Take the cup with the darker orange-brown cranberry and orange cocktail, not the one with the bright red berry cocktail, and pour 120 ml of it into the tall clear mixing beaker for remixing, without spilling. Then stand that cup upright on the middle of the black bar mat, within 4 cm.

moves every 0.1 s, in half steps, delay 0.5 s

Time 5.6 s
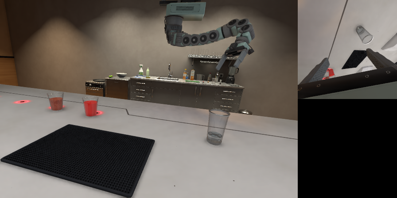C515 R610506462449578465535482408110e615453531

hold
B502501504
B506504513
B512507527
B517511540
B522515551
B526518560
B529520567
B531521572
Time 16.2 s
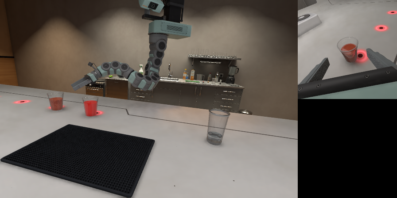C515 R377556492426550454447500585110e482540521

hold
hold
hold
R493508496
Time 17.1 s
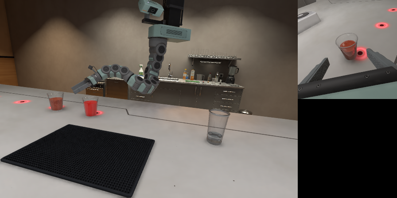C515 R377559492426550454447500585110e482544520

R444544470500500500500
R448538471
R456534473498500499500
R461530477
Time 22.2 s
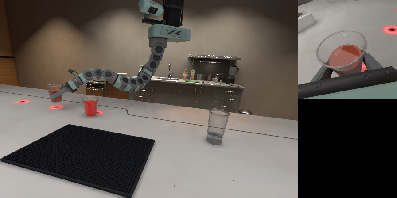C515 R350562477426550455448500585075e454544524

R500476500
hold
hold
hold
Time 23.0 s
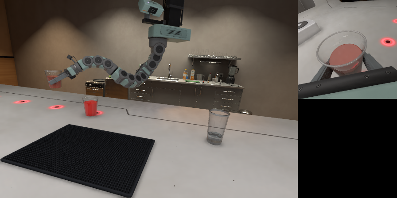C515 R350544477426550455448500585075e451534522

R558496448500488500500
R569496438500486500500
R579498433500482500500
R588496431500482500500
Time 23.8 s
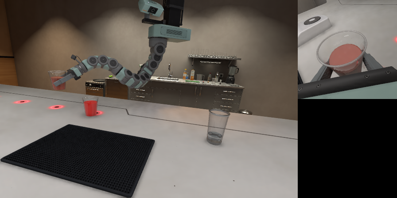C515 R365544463432550447438500579075e461533515

R598500438500480500500e553514482
R600498441500480500500e542526485
R601496443500480500500e544518485
R602496441500478500500
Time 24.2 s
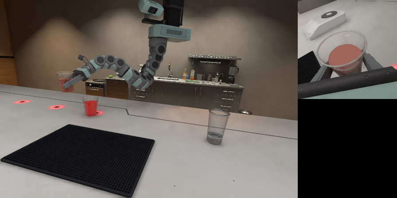C515 R385543450440550437428500569075e474532509

R603498444500478500500
R604498448500478500500
R603496450500478500500
R603496450500478500500
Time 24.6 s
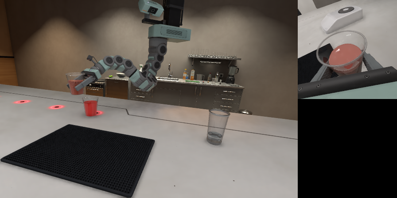C515 R409543436451550428417500556075e489535504

R605498450500478500500
R607498453500478500500
R606498455500478500500
R604498454500478500500e547490494
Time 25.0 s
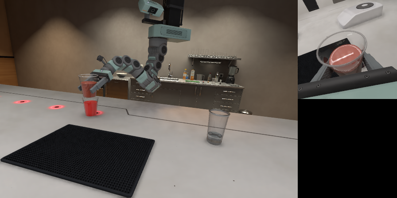C515 R431543425463550422409500542075e500535502

R606498455501478504500e543500493
R607496457502478509500e539512494
R607498459501478513500
R604500461502478515500
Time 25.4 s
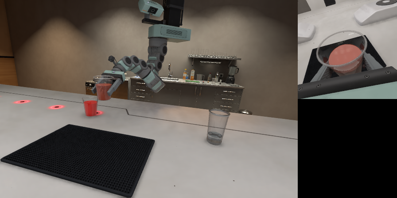C515 R453542415476550417404499527075e511534501

R606500463501478519500
R603496464500480523500
R605498467498480522500
R609496468498478522500
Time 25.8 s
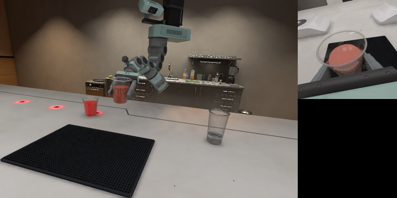C515 R476542406487550414401493511075e520535499

R608498470498478522500
R608498470497480524500
R607498472496480522500
R610496477495480519500
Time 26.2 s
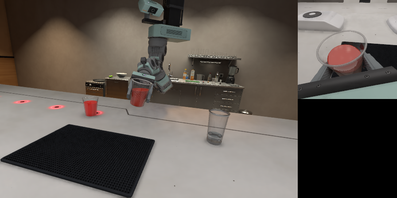C515 R495542399491549413402480498075e528537499

R610494479493480519500
R611494481493480517500
R604496485497482512500
R594494489496484507500
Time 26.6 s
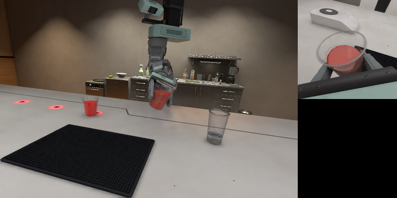C515 R521542392497547412409462482075e541538499

R583496492496486505500
R568500496499488504500
R549498497500490500500
R534498499500492500500
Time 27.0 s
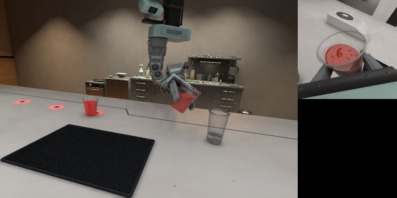C515 R545542388504544410418451472075e550539500

R516498500
R506498500
hold
hold
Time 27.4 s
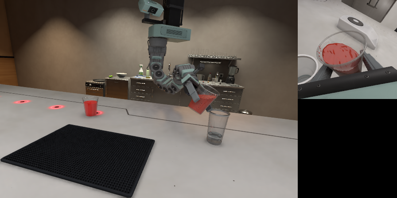C515 R559542387511543410422448466075e555538500

hold
hold
hold
hold
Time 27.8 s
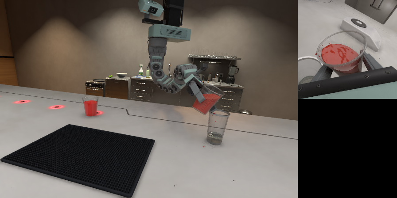C515 R562542386512543411423448464075e555538500

hold
hold
hold
hold
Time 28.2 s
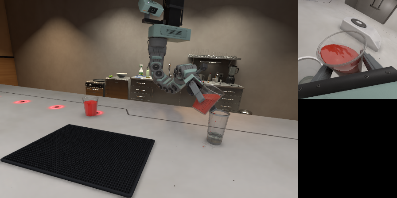C515 R562542387513543411423448464075e555538500

hold
hold
hold
hold
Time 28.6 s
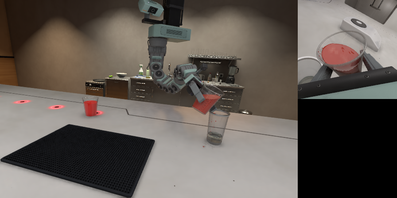C515 R562542386513543411423448464075e555538500

hold
hold
hold
hold
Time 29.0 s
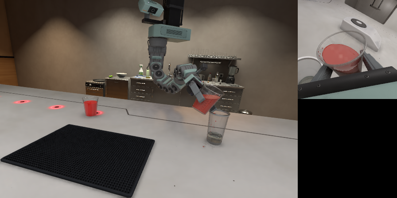C515 R562542386513543411423448464075e555538500

R504500499496500507500
R508502500492500514500
R510498503491500518500
R508492502490500520500
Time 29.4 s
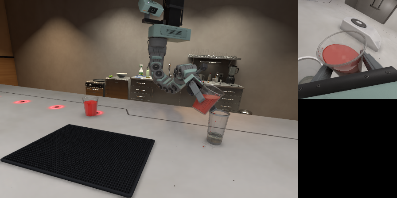C515 R562542386513543411423448464075e555538500

R502494499490500520500e517508515
R499500498491500518500
R496500499491500516500
R498498499494500515500
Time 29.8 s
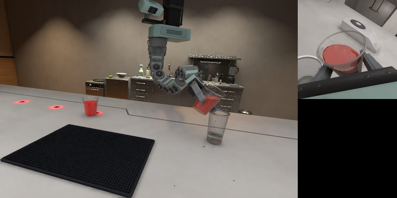C515 R563542387509540409428440466075e558540502

R500500500495500511500
R498498499495500511500
R500498500495500511500
R501496498495500511500
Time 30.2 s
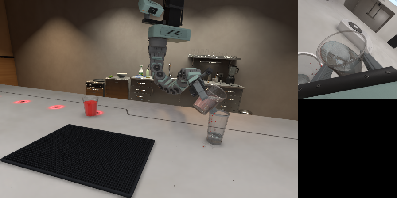C515 R563541386505535406436430470075e560542504

R501496498495500509500
R498496499495500509500
R498496499495500511500
R500496500495502511500
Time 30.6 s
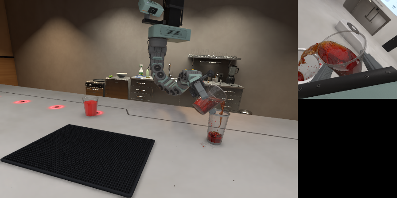C515 R563542387501531405443422474075e561545505

R500498500495502509500
R502498501496500507500
R500498500496500507500
R500496500495500509500
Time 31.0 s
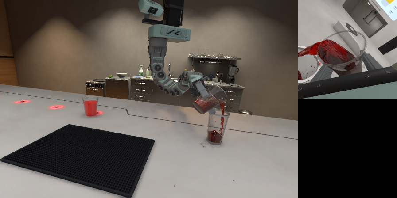C515 R563541386499528404448418476075e561546506

R500496500495500509500
R500496500496500507500
R501496498496500507500
hold
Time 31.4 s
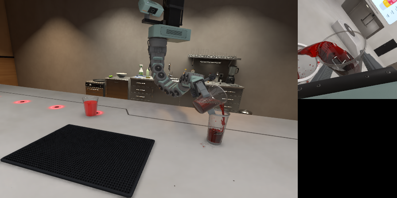C515 R563541386497525403454414479075e562548507

R500500500504500493500
R500502500510500480500
R500500500511500474500
R498502499512500472500
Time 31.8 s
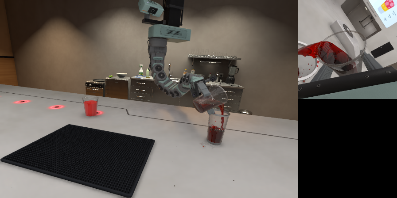C515 R563540386495522402460410482075e562550507

R498504499514500471500
R495504496514500471500
R497500497514498471500
R498502499514498471500
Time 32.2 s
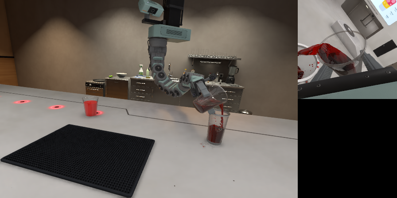C515 R563540386498527404450416478075e561547506

R498502499514500471500
R500502500514500473500
R500502500509500484500
hold
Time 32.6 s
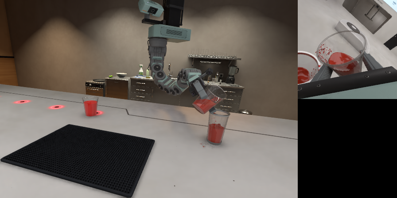C515 R562541386504535406435430471075e560543504

hold
hold
hold
hold
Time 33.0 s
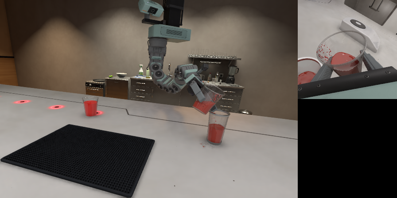C515 R562541386512542410423447465075e556538501

hold
hold
hold
hold
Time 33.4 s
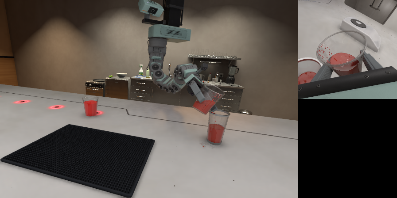C515 R562541386512543410422448465075e556537500

hold
hold
hold
R486500498502500494500
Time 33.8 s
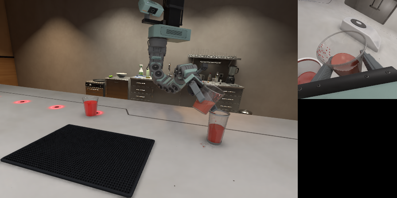C515 R562541386512543410422448464075e556537500

R468502495505500491500
R444502491508500488500
R429504486509500482500
R411508484510500478500
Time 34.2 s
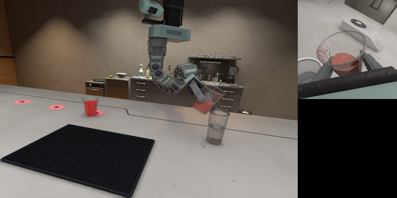C515 R562541386512543410423448464075e556537500

R397510482510500478500
R389512482510504478500
R387512481510506478500
R387514481508510477500
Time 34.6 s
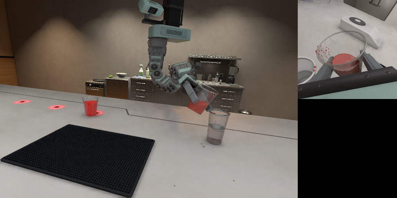C515 R552542384516545412418457463075e547536497

R385516480508514477500
R386520483508516479500
R386520483506518479500
R386524483505522481500
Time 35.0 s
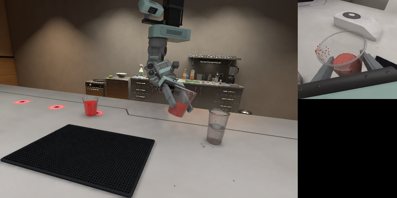C515 R530545380522549415411474462075e526535490

R385522480502524484500
R385526480501528488500
R383530482502530494500
R387532481501534498500
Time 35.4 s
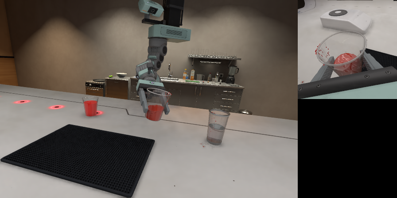C515 R509549376520550416405489470075e510534487

R386534483500536500500
R397536484500536500500
R406538486500536500500
R422536489498532501500
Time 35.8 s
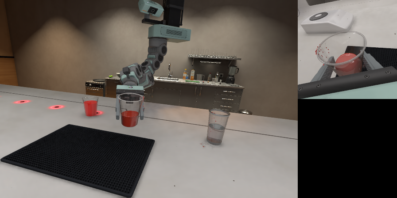C515 R485554372510550414401500488075e494535486

R438538491499528502500
R454540495499520502500
R468536495499512502500
R482540499
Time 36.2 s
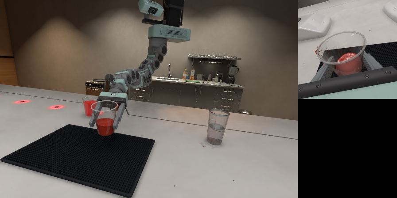C515 R460563368486551415401501516075e485536483

R494528498
R498522499
R499522502
R500512500
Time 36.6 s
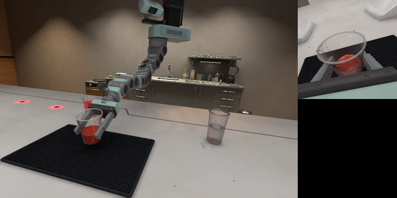C515 R449572367474550418405500531075e483538481

hold
hold
R500500500500500500500
hold
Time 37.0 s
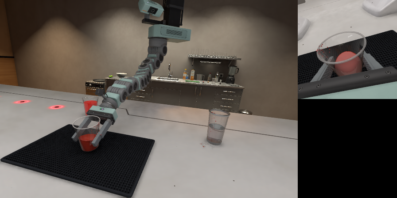C515 R448577366473550418405500531075e483539480

R500500500
hold
R500500500500500500535
hold
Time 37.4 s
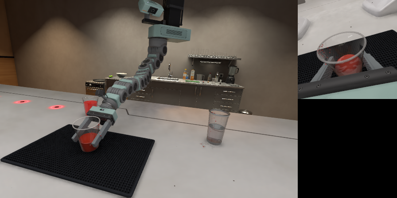C515 R448577366473550418405500531075e483540481

hold
hold
hold
hold
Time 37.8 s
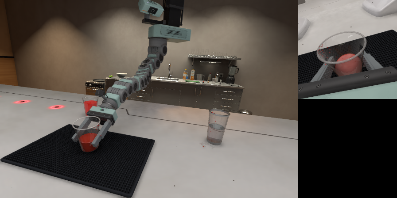C515 R448577366473550418405500531075e483540481

hold
hold
R501500502
R504498509
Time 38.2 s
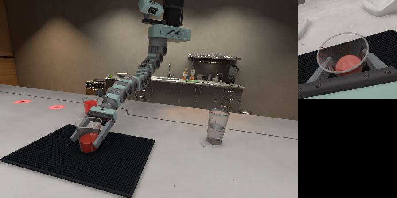C515 R448577366473550418405500531096e483540481

R507494521
R511486534
R517468544
R522460556
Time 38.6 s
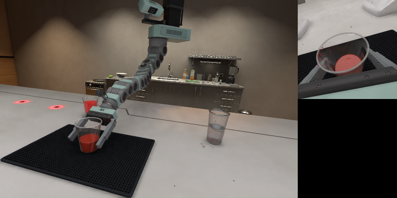C515 R448577366473550417405500531110e483540481

R520452564
R521448568500502500500
R520446564
R520454553
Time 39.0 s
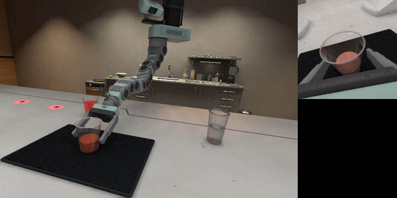C515 R450575372473550418405500531110e486544484

R515462542
R510472530
R508482517
R503488505
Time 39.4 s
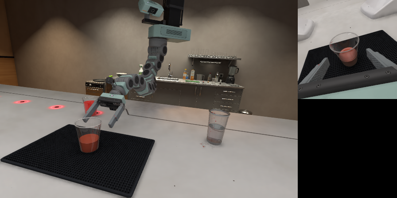C515 R454565386473550418405501531110e496548492

hold
hold
hold
hold
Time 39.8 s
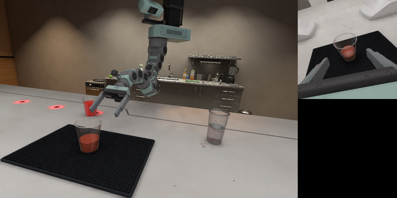C515 R457558395473550418405500531110e503548496

hold
hold
hold
hold
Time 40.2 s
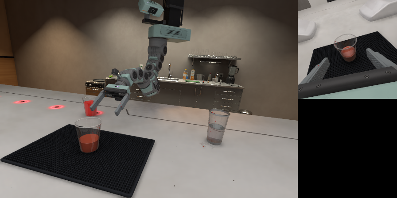C515 R457557395473550418405500531110e503548496

hold
hold
hold
hold
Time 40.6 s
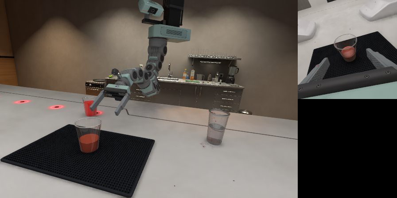C515 R457557395473550418405500531110e503548496

hold
hold
hold
hold
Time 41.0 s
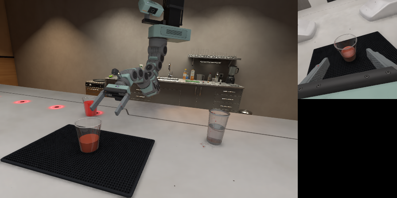C515 R457557395473550418405500531110e503548496

hold
hold
hold
hold
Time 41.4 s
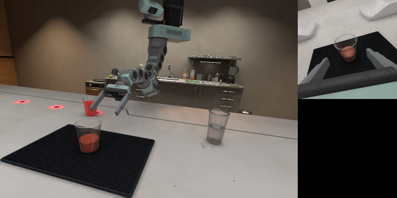C515 R457557395473550418405500531110e503548496

done
